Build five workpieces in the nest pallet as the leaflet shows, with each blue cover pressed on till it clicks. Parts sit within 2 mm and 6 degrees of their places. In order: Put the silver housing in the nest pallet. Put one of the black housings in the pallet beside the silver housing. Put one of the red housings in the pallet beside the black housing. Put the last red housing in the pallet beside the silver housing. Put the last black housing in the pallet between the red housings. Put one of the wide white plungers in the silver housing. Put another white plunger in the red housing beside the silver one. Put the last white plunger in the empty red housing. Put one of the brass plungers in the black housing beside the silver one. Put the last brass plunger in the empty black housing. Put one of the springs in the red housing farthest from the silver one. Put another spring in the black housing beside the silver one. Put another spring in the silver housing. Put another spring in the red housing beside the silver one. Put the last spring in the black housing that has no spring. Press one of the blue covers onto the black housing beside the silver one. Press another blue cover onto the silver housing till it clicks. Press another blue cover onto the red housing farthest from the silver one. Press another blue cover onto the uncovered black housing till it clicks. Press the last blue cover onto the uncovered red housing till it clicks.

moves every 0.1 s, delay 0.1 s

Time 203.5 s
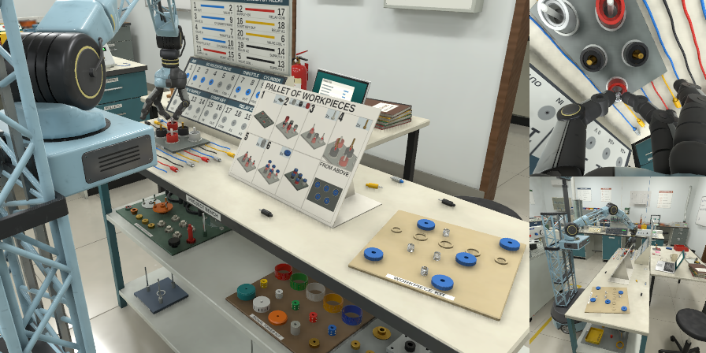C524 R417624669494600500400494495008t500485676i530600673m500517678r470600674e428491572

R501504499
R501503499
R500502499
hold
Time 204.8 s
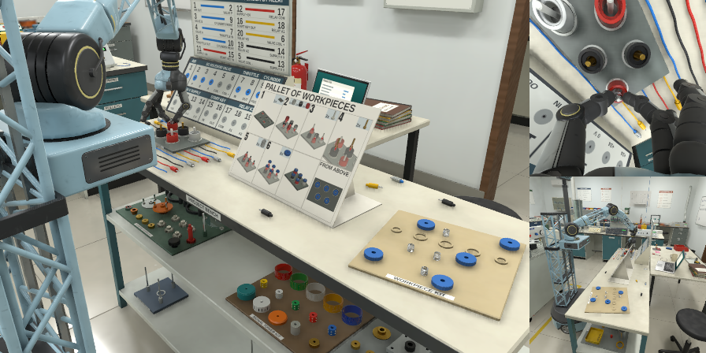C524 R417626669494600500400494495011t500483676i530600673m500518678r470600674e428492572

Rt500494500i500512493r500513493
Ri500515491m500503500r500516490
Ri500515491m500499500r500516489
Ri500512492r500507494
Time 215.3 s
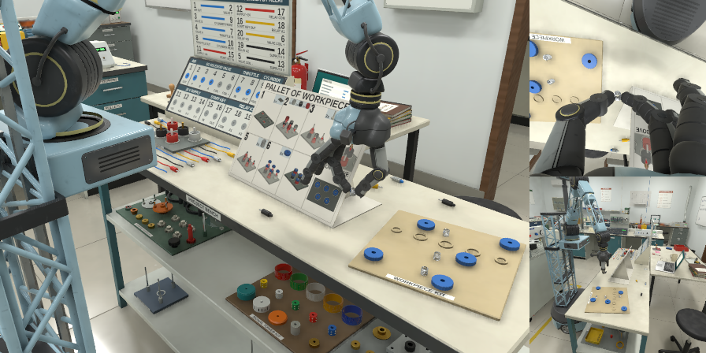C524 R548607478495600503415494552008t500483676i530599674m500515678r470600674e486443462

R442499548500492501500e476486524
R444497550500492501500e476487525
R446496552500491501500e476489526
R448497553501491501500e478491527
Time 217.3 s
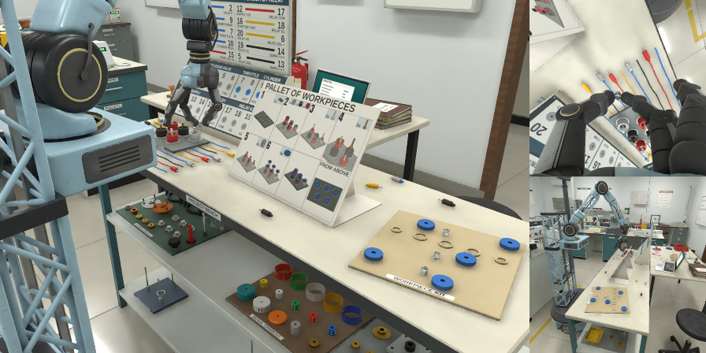C524 R451607601494600499401494490008t500483676i530599674m500515678r470600674e448447531

R473501567501494500500e487528536
R473501562501495500500e487528533
R475501556501496500500e488527530
R478501551501497500500e489526527
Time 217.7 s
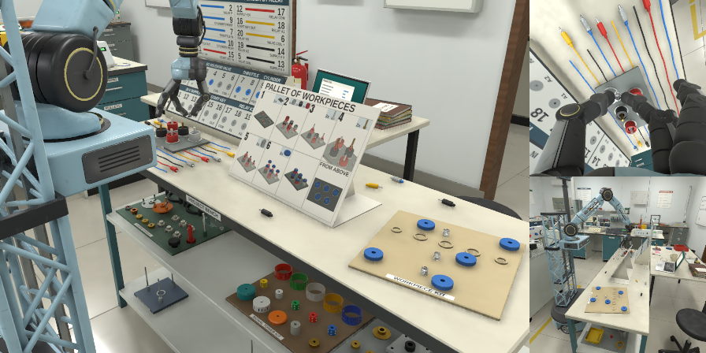C524 R439608629494600498402494481008t500483676i530599674m500515678r470600674e442459547

R482502545501498500500e490525524
R485504539e490525522
R487511531e492524520
R490519523e494523518
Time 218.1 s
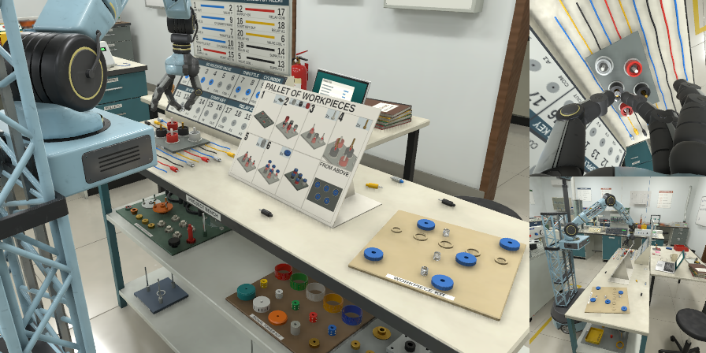C524 R431609649494600498403494478008t500483676i530599674m500515678r470600674e438470558

R494522513e496518513
R498519505
R500513500
R501508499
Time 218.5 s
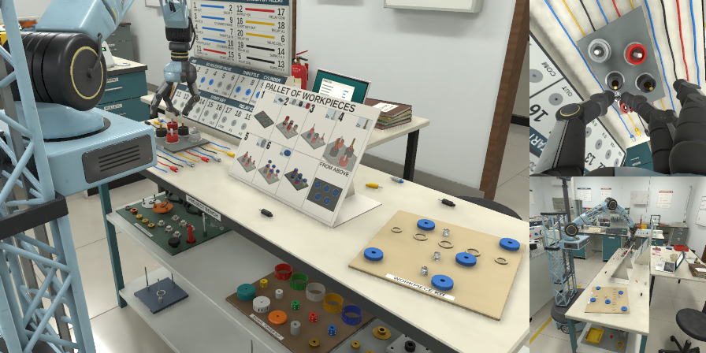C524 R428617656494600498403494478008t500483676i530599674m500515678r470600674e436479564

hold
hold
hold
hold
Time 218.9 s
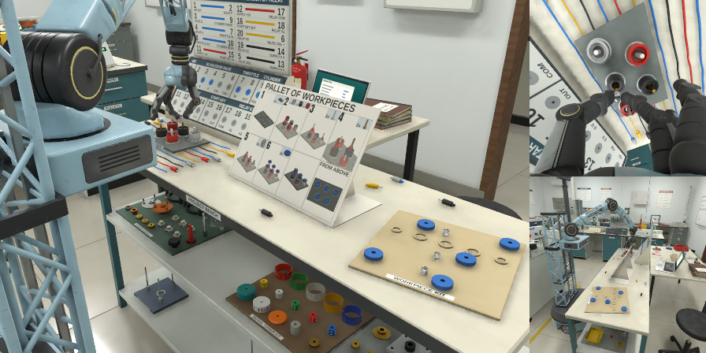C524 R428619656494600499403494478008t500483676i530599674m500515678r470600674e436480564

R501501499
R502501498
R503503497
R503503498
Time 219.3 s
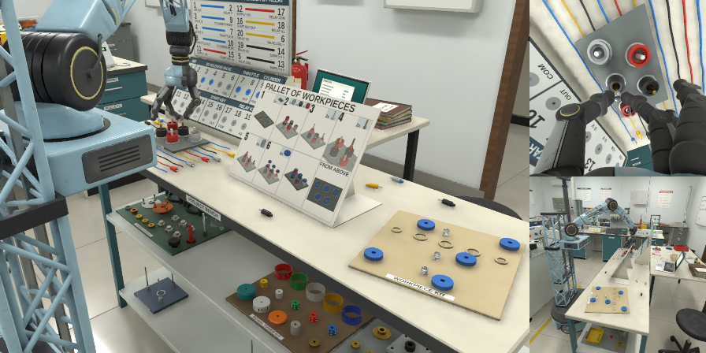C524 R429619655494600499403494478008t500483676i530599674m500515678r470600674e437480564

R502504498
hold
R500501500
hold
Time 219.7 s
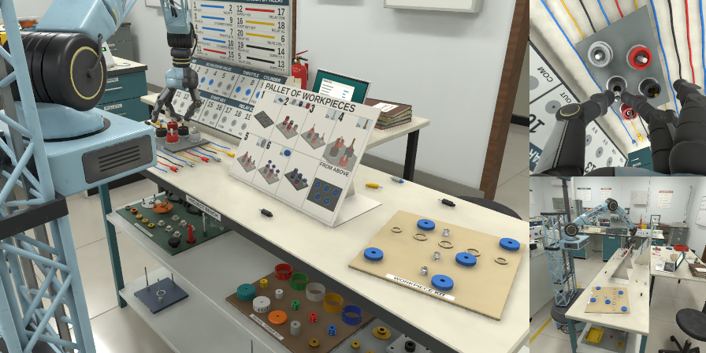C524 R429621654494600499403494478008t500483676i530599674m500515678r470600674e437480564

R500500500
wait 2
R500501500
hold
R500502500
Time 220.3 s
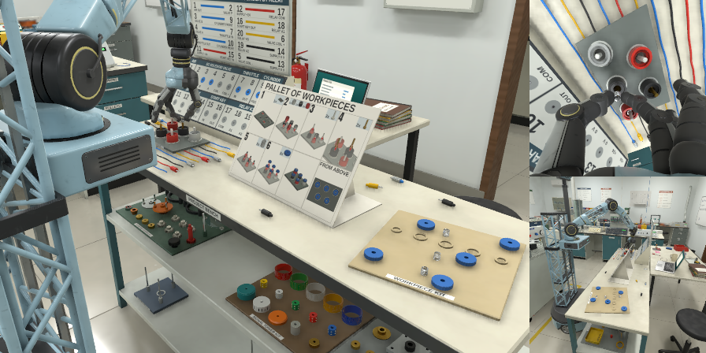C524 R429621654494600499403494478008t500483676i530599674m500515678r470600674e437480565

R499502500
R499503500
R499504500
R500504500
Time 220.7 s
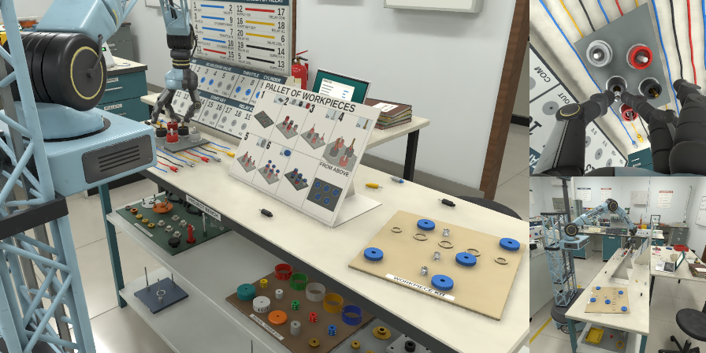C524 R429622655494600499403494478008t500483676i530599674m500515678r470600674e437481565

R501504500
R502504500
R501504499
R501504499
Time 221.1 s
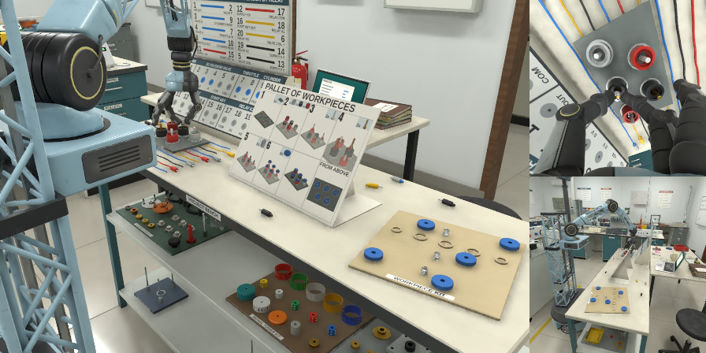C524 R429624655494600499403494478008t500483676i530599674m500515678r470600674e437482566

R500504499
R501504499
hold
R500501500
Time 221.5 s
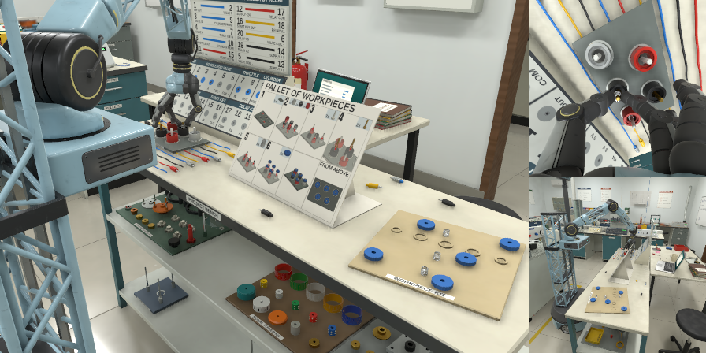C524 R430626654494600499403494478008t500483676i530599674m500515678r470600674e437483566

R499501500
hold
hold
hold
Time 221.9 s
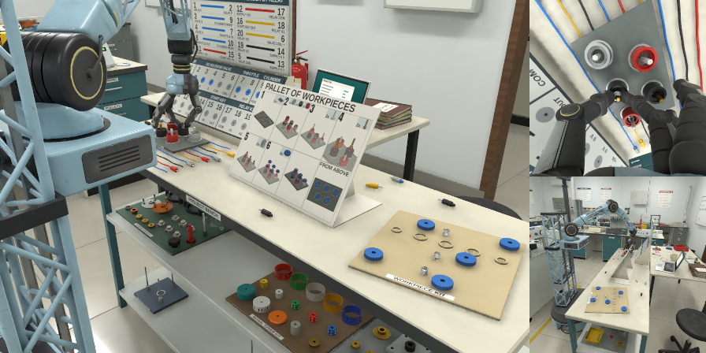C524 R429626654494600499403494478008t500483676i530599674m500515678r470600674e437483566

hold
Rt500503499m500494498
Rt500501500m500499500
Rt500499500m500501500
hold
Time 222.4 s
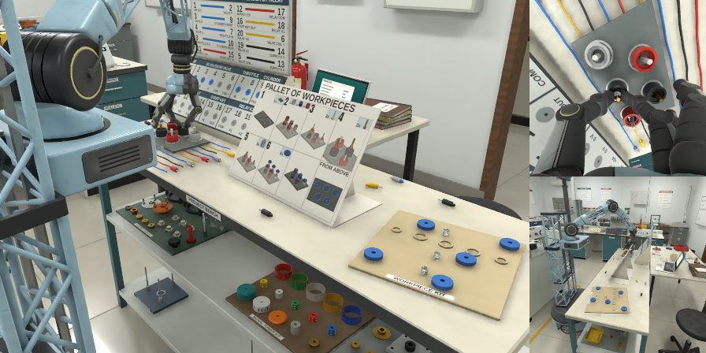C524 R429626654494600499403494478009t500483676i530599674m500516679r470600674e437483566

Rt500499500m500501500
Rt500499500
Rt500495500m500504500
Rt500495499i500511494m500505499r500511494
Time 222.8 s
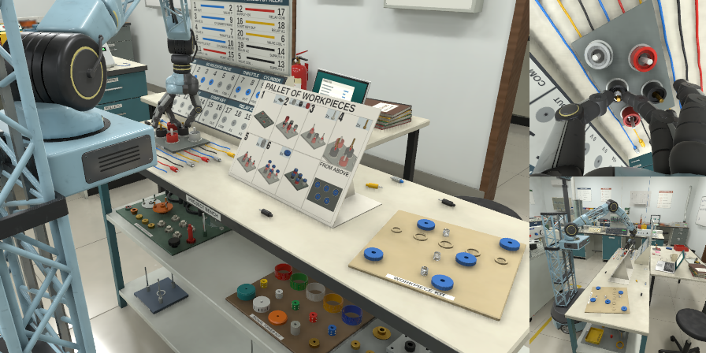C524 R429626654494600499403494478012t500481676i530599674m500517679r470600674e437483566

Ri500515491m500504499r500516490
Ri500516490r500516490
Rt500499500i500513491r500514489
Ri500510493r500510492
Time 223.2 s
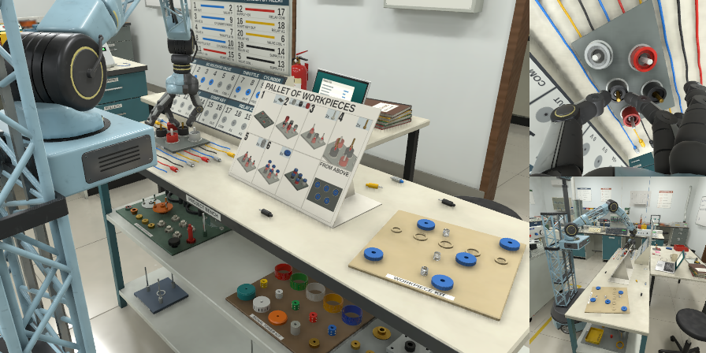C524 R429626654494600499403494478021t500477676i530612666m500521678r470613666e437483566

Ri500508494m500499500r500507494
Ri500505496
Rr500502498
hold
Ri500501499
R500499500
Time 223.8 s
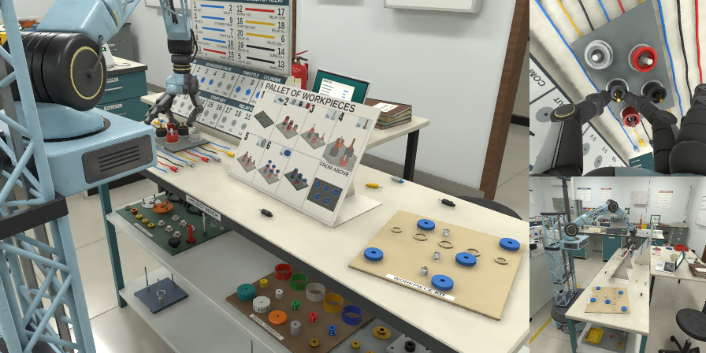C524 R429626654494600499403494478020t500477676i530624658m500521678r470624657e437483566

R500496500
R501491499
R501486498
R501480497
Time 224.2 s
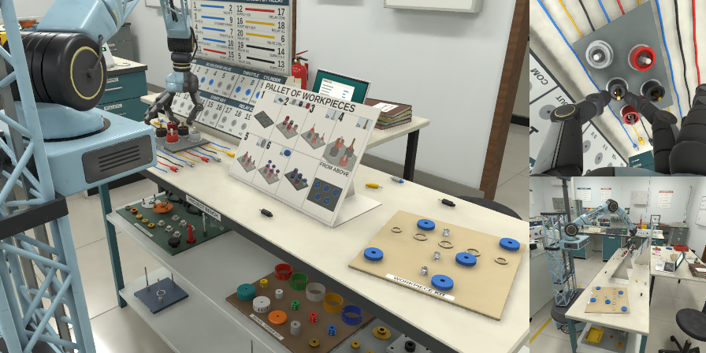C524 R430624654494600499403494478020t500477676i530624657m500521678r470624657e437482566

R502473496
R505470490
R509474478
R514480465
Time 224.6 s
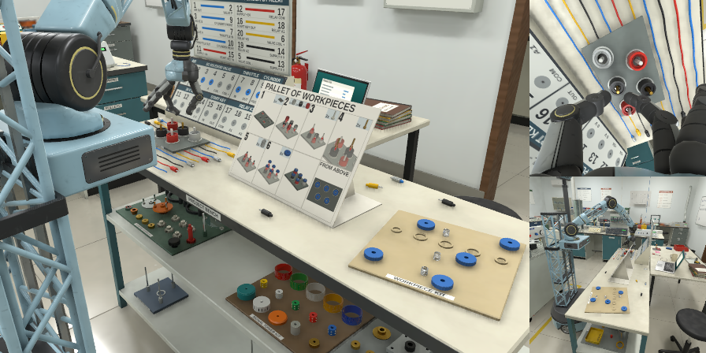C524 R431613651494600499403494478020t500477676i530624657m500521678r470624657e438475561

R518488455500502500500
R522493446500504500500e509468470
R524497439499505501500e509468468
R525497434499506501500e510469465
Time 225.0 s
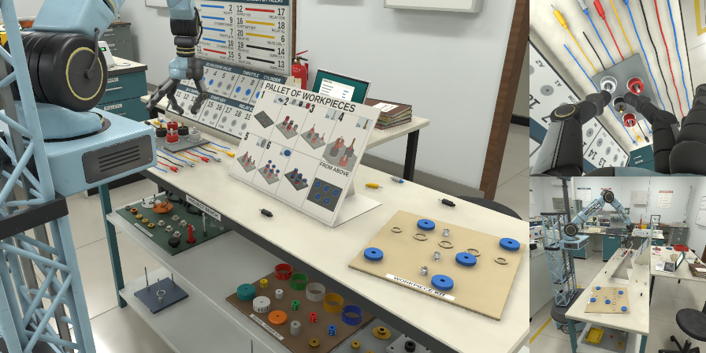C524 R439609631494600500402494482020t500477676i530624657m500521678r470624657e441461549

R527498431499508500500e511470463
R529498429499509500500e512472462
R533498429499509500500e513475462
R536499429499510500500e514478462
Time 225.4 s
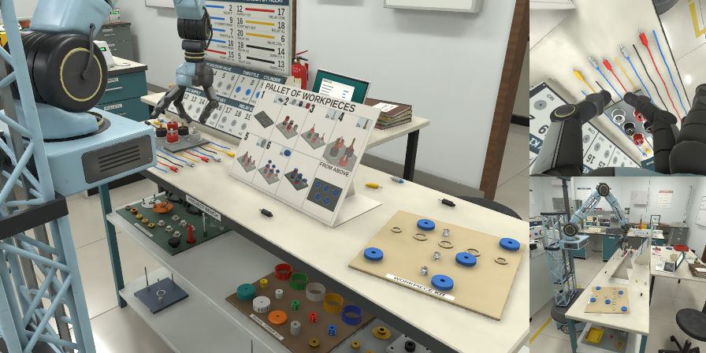C524 R448608606494600501401494491020t500477676i530624657m500521678r470624657e446448534

R538500428499510501500e515481462
R539500429499510501500
R542500431499511500500
R543501433499512500500
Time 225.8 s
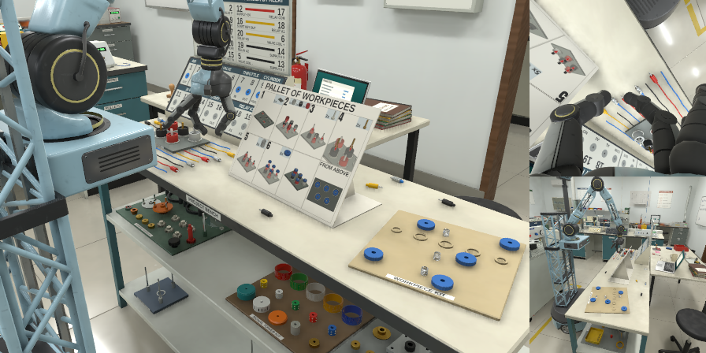C524 R464608576493600502400493506020t500477676i530624657m500521678r470624657e452440517

R544501435499512500500
R545501437499512500500
R545499438499512500500
R546498439499512500500
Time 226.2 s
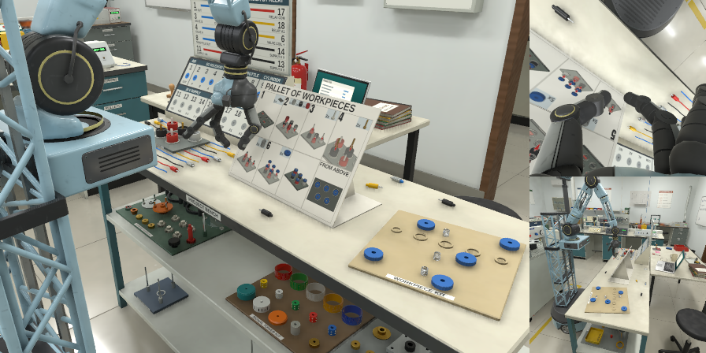C524 R482608549494600502403493523020t500477676i530624657m500521678r470624657e460436502

R549498440499512500500e515498469
R551500442499512500500
R550500442499512499500
R549501439499512499500
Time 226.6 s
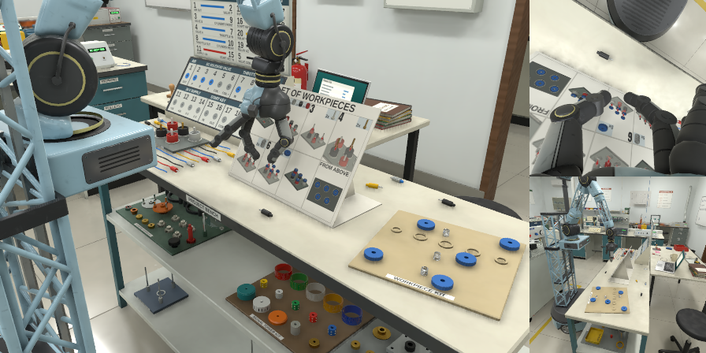C524 R505608521494600503409493541020t500477676i530624657m500521678r470624657e468435487

R549501441499511499500
R551501443499511500500
R554501444499511500500
R555501444500511499500e523512475
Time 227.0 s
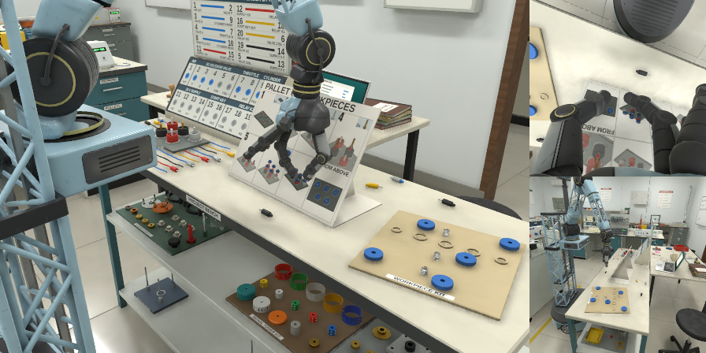C524 R526608496494600504417493556020t500477676i530624657m500521678r470624657e476437473

R557500446500511499500e522513477
R558499449499510499500e523516478
R560501453499509499500e526520480
R562503458499508499500e529523483
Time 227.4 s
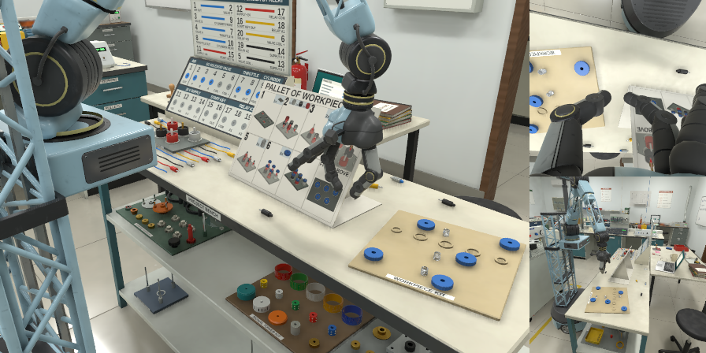C524 R550608474495600505427493568020t500477676i530624657m500521678r470624657e486443462

R564504465500508499500e531527487
R564504472500507499500e531530490
R561505477499505499500
R553510483499504499500
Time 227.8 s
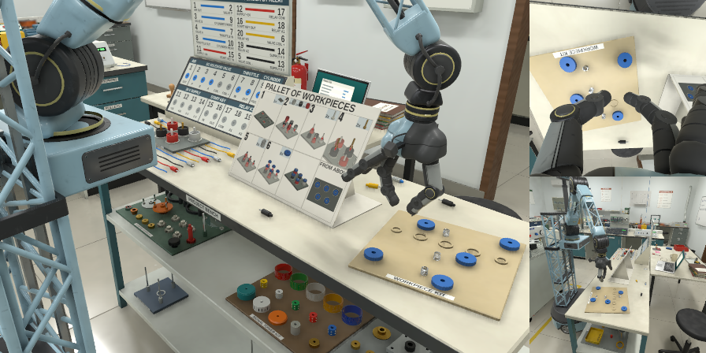C524 R577609459495600505434493575020t500477676i530624657m500521678r470624657e499454455

R540520489
R527530493
R513534496
R504532499
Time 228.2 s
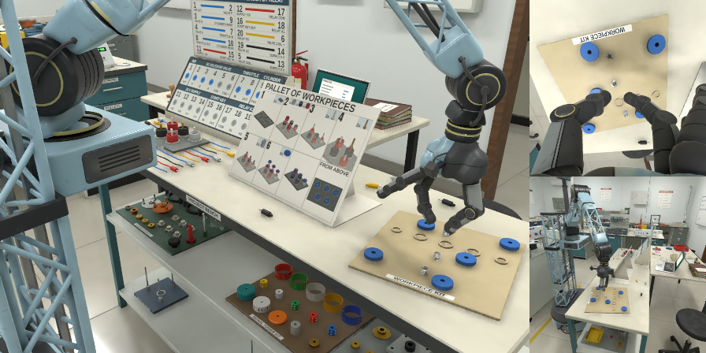C524 R591617455495600505436493577020t500477676i530624657m500521678r470624657e511468453

R501526501
R501519501
R500513500
R499507500
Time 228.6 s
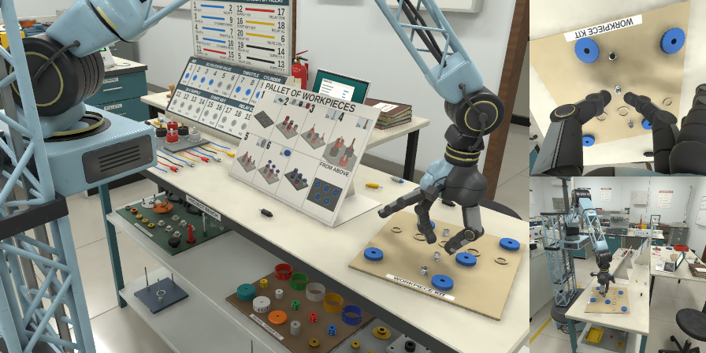C524 R593629454496600505436494577020t500477676i530624657m500521678r470624657e516476452

hold
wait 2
R500500500
R500502500
R500505501
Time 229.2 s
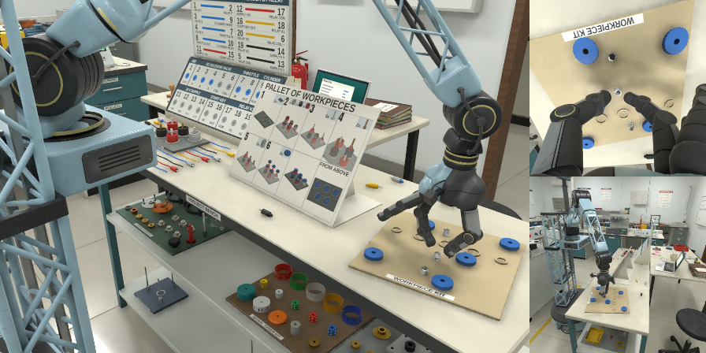C524 R593630454496600505436494577020t500477676i530624657m500521678r470624657e516477452

R500507501
R500508501
R500507501
R499506501
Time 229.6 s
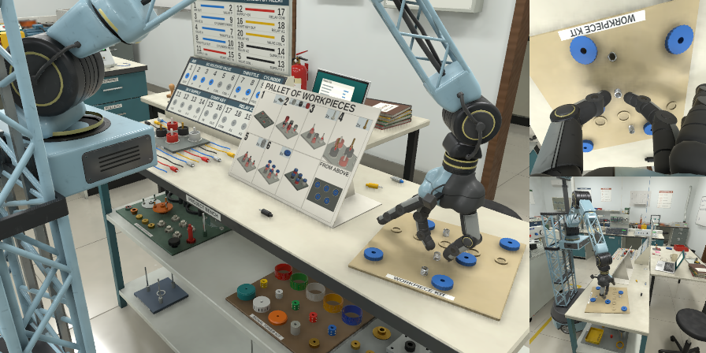C524 R593633454496600505436494577020t500477676i530624657m500521678r470624657e518478452

R499504500
hold
hold
hold
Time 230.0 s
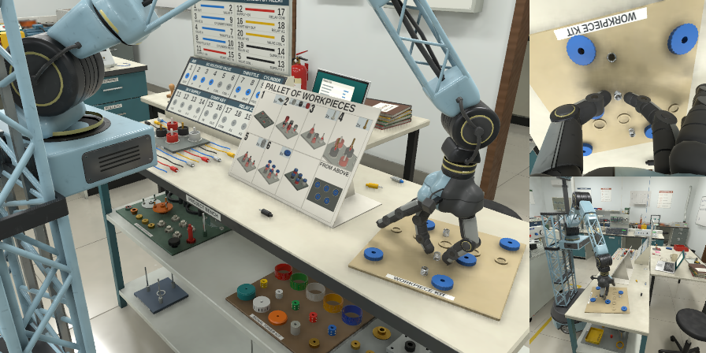C524 R593635454496600505436494577020t500477676i530624657m500521678r470624657e518479452

Rt500501500m500499500
Rt500505500m500495500
hold
Rt500505500m500495500
Rt500505500m500495500
Rt500505500m500495500
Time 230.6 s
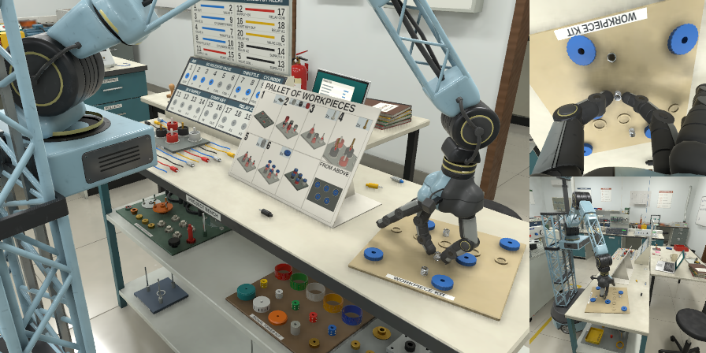C524 R593635455496600505436494577012t500481676i530624657m500516678r470624657e518479452

Rt500501500m500497499r500500501
Rt500503498i500494505m500493496r500496503
Rt500503498i500493506m500492496r500493506
Rt500506498i500493506m500491497r500493506
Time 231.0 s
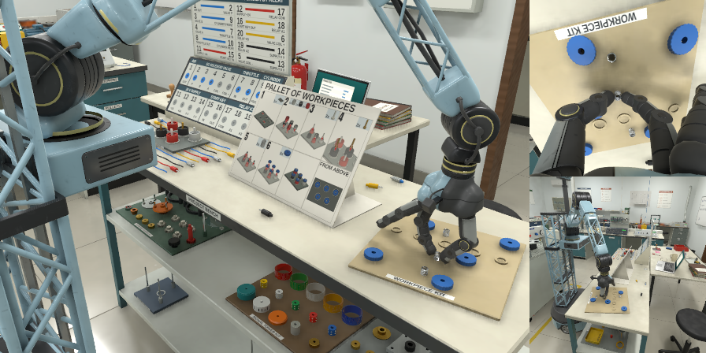C524 R593635454496600505436494577010t500482676i530624657m500516679r470625657e518479452

Ri500492506r500492506
Ri500492506m500493498r500492506
Ri500492506r500492506
Ri500492505m500492497r500492505
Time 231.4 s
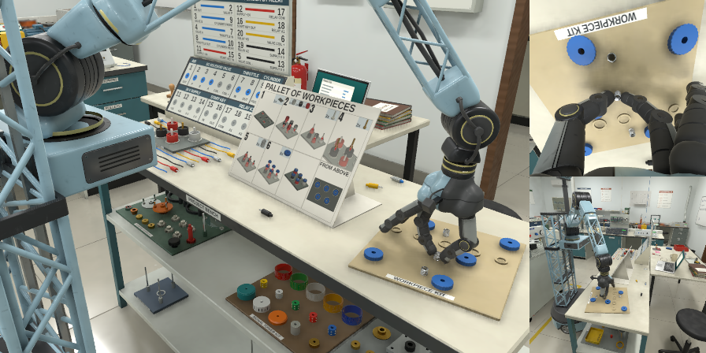C524 R593635454496600505436494577008t500482676i530614665m500515678r470614665e518479452

R500497500i500493504r500492505
R500494500r500492504
R500489500i500495503r500493504
R500485499i500495503
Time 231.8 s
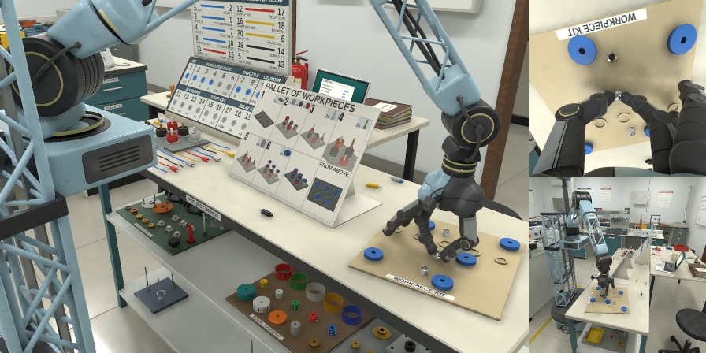C524 R593634454496600505436494577008t500482676i530606671m500515678r470606670e518479452

R499478500
R498471501e488482504
R496464502e484477505
R492460503e480473504
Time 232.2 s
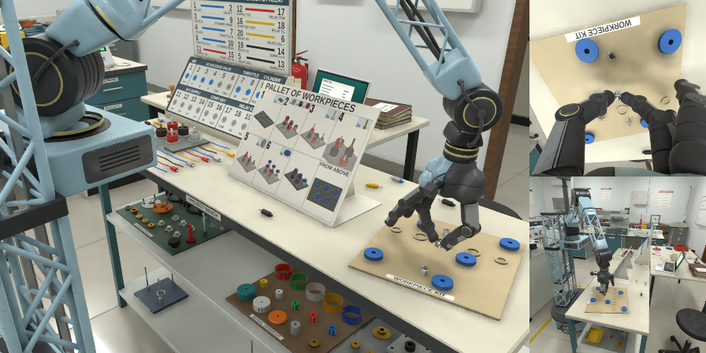C524 R593627454496600505436494577008t500482676i530601674m500515678r470601673e514473452

R478464506500499500500e476467504
R463472511500497500500e471464506
R448482518500495500500
R440490522500493501500
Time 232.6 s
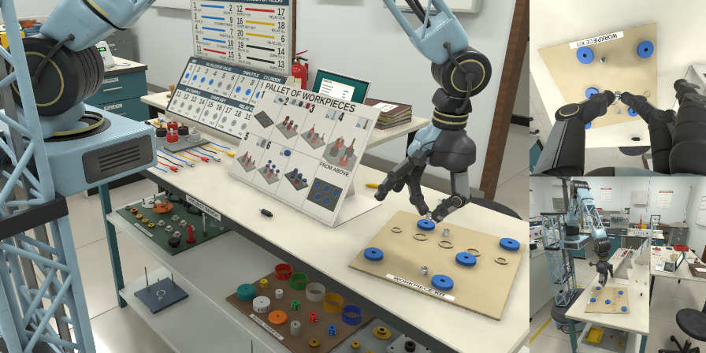C524 R586612456497600505435494576008t500482676i530601674m500515678r470600674e504459454

R437496526499492501500
R438498529499492501500
R438498536500491501500
R438498542500491500500
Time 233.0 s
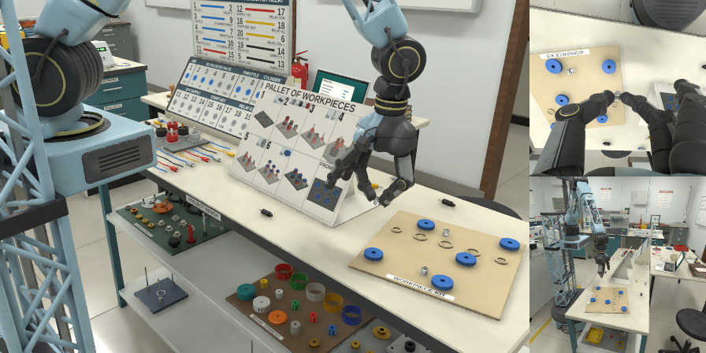C524 R558608468497600503427495568008t500482676i530601674m500515678r470600674e491447459

R440499546500490500500
R443499549500490501500e476485527
R448499552500489501500
R451499555500489501500
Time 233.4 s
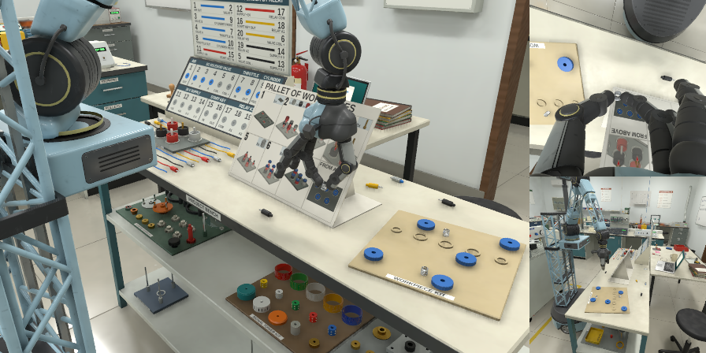C524 R536607484497600503419496559008t500482676i530601674m500515678r470600674e479438468

R453500555500488501500
R456500553500488500500
R454501553500488500500
R451501555500488500500
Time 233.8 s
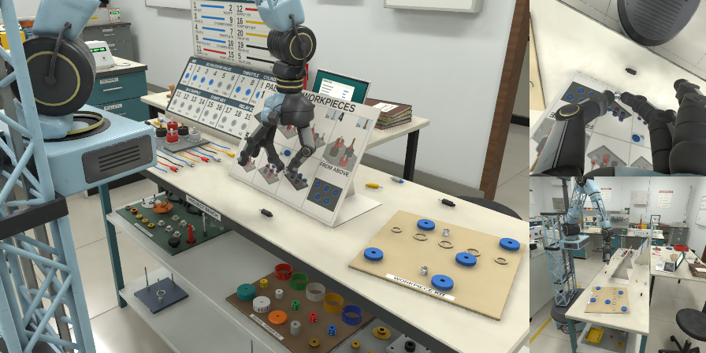C524 R514607509497600502410497543008t500482676i530601674m500515678r470600674e471435480

R451500555500488500500
R453499554500489500500
R455501555501489501500
R456502557501488501500
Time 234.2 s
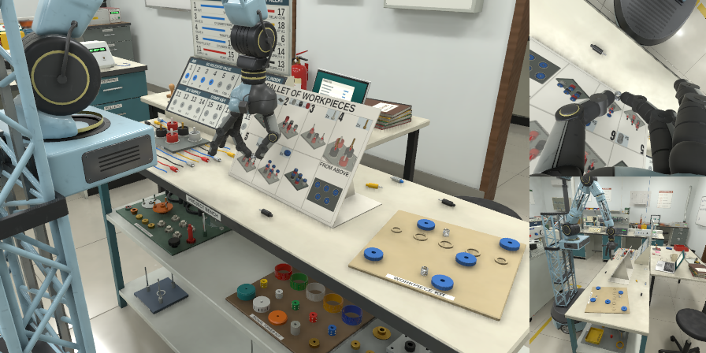C524 R494607532498600500404498527008t500482676i530601674m500515678r470600674e462434494

R459502561500488500500
R460501564500489500500
R461500564501489500500
R463499561501489500500e484510532
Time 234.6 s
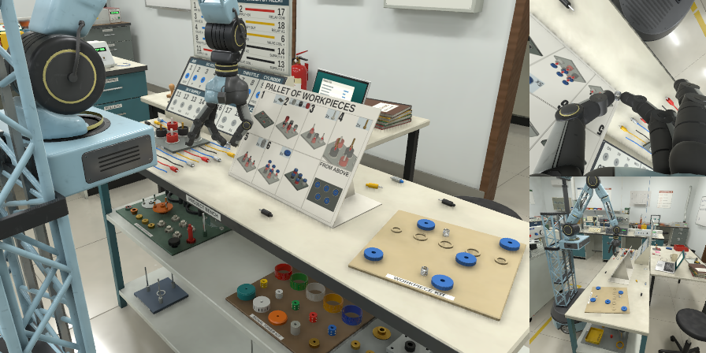C524 R478608553498600500401498512008t500483676i530601674m500515678r470600674e455436508

R465500562501490500500e485513534
R466501567501491500500e487516536
R470502569501491500500e490520536
R475502569501491500500e492522536
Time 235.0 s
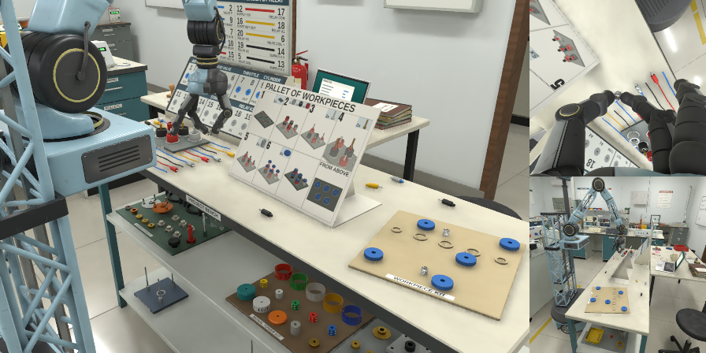C524 R461608584498600499400498496008t500483676i530601674m500515678r470600674e449442523

R478501567501492500500
R480500566501493500500
R481500561501494499500
R482501555501496499500
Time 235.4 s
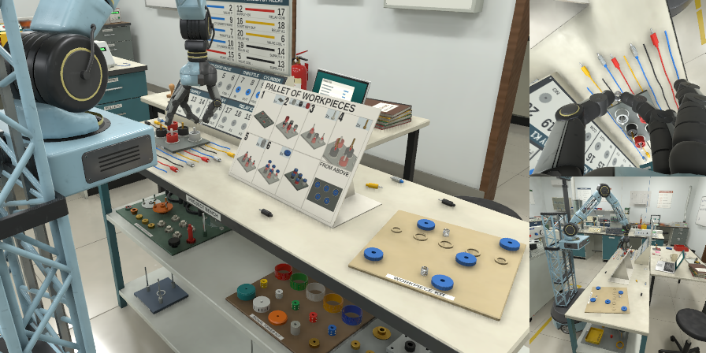C524 R451608612498600499401498484008t500483676i530601674m500515678r470600674e446452537

R482502548501497500500
R484503542501499500500
R488509533
R491516525
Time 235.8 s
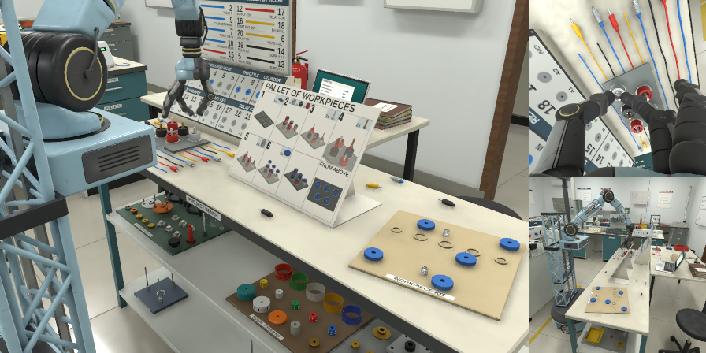C524 R444609633499600499402498479008t500483676i530601674m500514678r470600674e443461549

R495519514
R497518507
R499514502
R500510500
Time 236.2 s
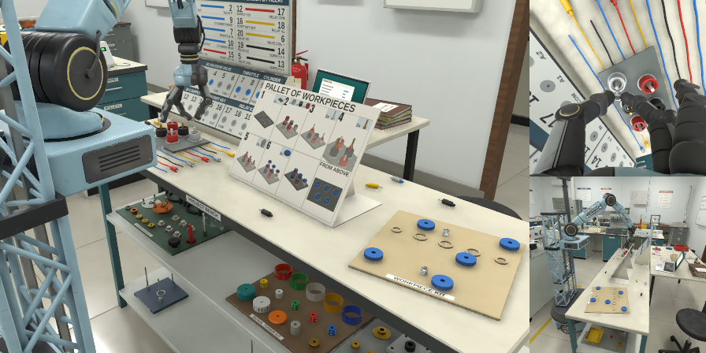C524 R441616641499600499402499480008t500483676i530601674m500514678r470600674e442469556

hold
hold
hold
hold
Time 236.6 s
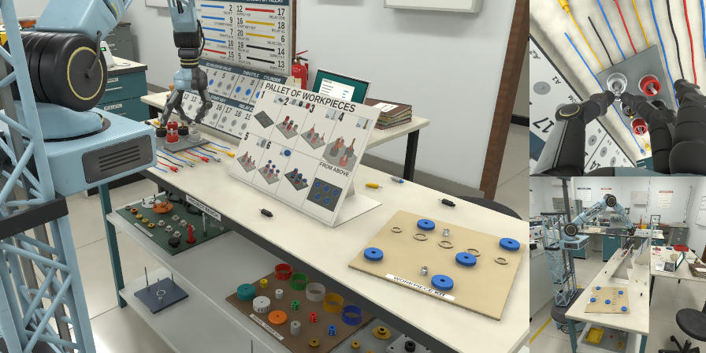C524 R441619641499600500402499480008t500483676i530601674m500514678r470600674e442470557

R501501499
R502501498
R502502498
R502503499
R501503499
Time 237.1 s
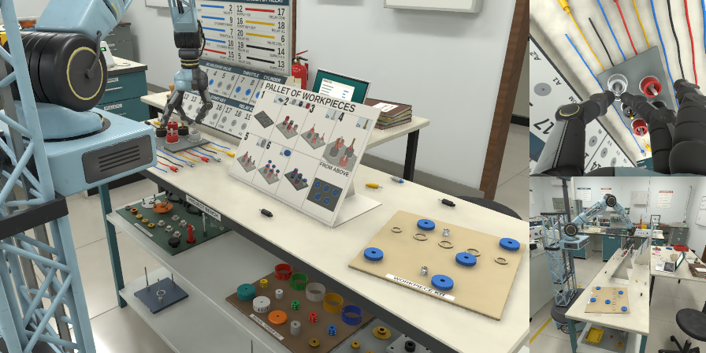C524 R441619640499600500402499480008t500483676i530601674m500514678r470600674e442470556

R501503499
hold
hold
hold
